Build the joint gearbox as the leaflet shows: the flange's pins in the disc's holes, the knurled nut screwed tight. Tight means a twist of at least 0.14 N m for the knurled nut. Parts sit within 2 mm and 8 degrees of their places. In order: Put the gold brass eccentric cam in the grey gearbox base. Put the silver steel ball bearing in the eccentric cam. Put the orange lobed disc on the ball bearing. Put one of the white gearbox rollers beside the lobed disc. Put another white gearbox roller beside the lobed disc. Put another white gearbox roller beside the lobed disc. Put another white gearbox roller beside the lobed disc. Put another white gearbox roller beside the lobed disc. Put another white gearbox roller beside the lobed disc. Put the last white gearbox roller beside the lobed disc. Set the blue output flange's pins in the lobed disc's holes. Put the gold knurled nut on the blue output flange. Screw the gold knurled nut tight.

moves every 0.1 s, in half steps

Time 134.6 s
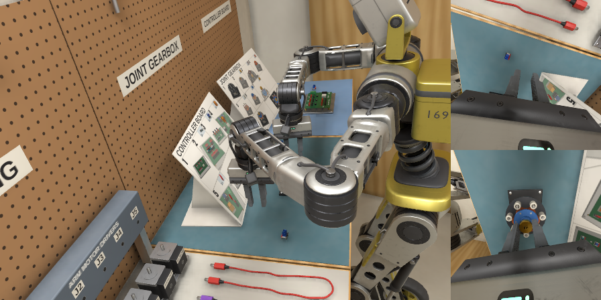C531 R528657487499600500400499509031e553604555 L495654433500600500403500524023e528601369

hold
R500502500500492500500
R500500500502456499500
R500500500502418499500
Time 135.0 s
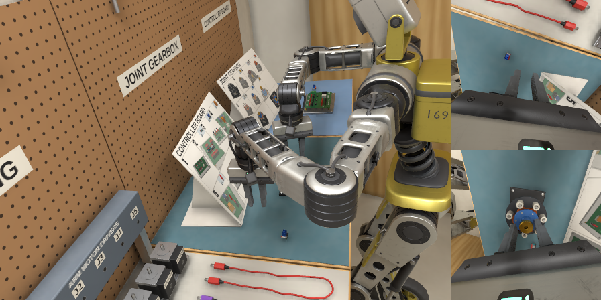C531 R528658488500600500401500486036e553604555 L495654433500600500403500524023e528601369

R500498500500400500500
R500498500500396500500
R500500500500396500500
R499502498500396500500
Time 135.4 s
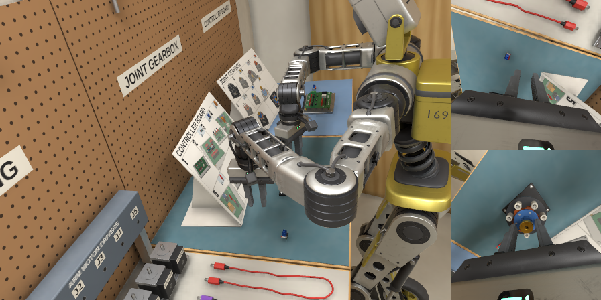C531 R528658488500600500432500427036e553604555 L495654433500600500403500524023e528601369

R500500500500396500500
R500500500500396500500
R500500500500396500500
R500500500500396500500
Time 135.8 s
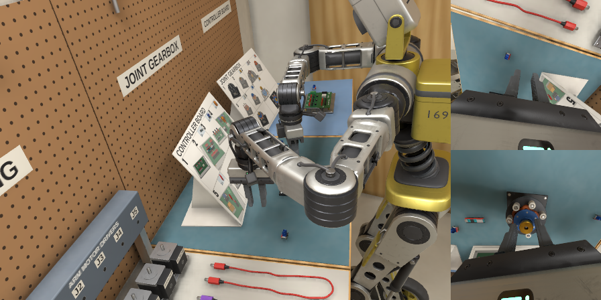C531 R528658488500600500513500401036e553603555 L495654433500600500403500524023e528601369

R500500500500396500500
R500500500500396500500
R498500501500396500500
R498500501500396500500
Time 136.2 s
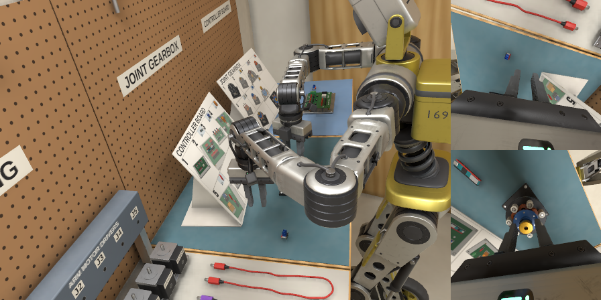C531 R527658488500600500579500439036e553603555 L495654433500600500403500524023e528601369

R500500500500396500500
R500500500500396500500
R500500500500396500500
R500500500502396499500
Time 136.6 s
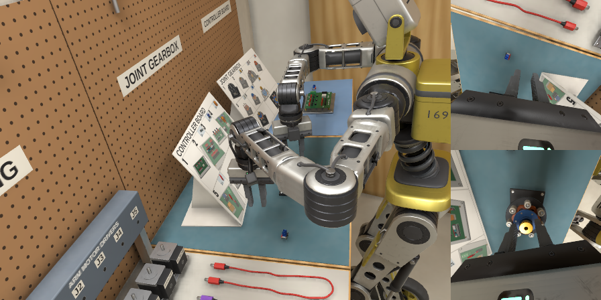C531 R527658488500600500599500512036e553602555 L495654433500600500403500524023e528601369

R500500500502396499500
R500500500500396500500
R500500500500396500500
R500500500500398500500
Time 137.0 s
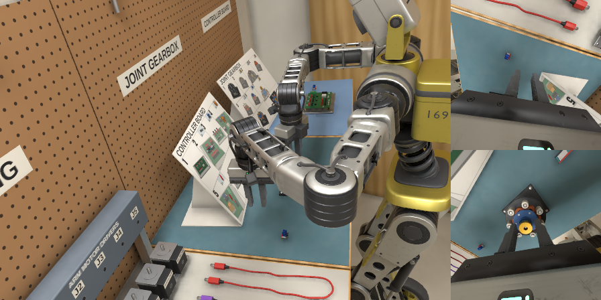C531 R527658488500600501562500579036e553602555 L495654433500600500403500524023e528601369

R500500500500398500500
R500500500500396500500
R500500500500396500500
R500500500499396498500
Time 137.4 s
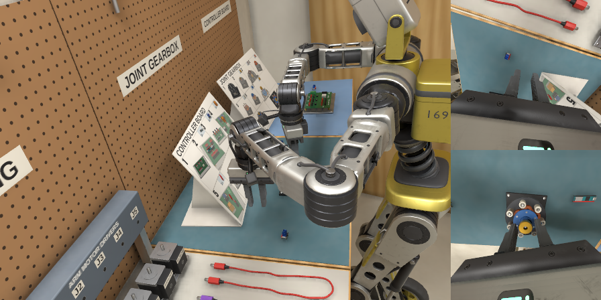C531 R528658488500600500488500599036e553601555 L495654433500600500403500524023e528601369

R500500500500396500500
R500500500500396500500
R500500500500396500500
R500500500500404500500
